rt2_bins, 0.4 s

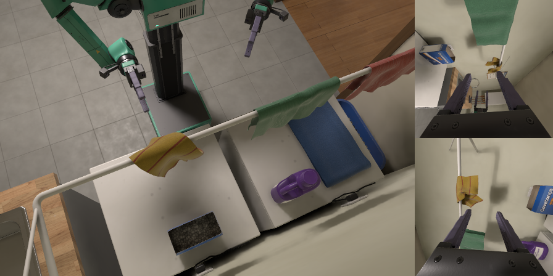R 502 -248 1388, 99 0 14, 14 0 -99, 59. L 460 129 1423, 77 -64 0, 0 0 100, 60. Camera 948 -281 2245, -29 18 -94, 40 92 6

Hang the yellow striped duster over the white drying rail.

0 119 128 123 127 138 128 66 128 128 128 128 128 128 64
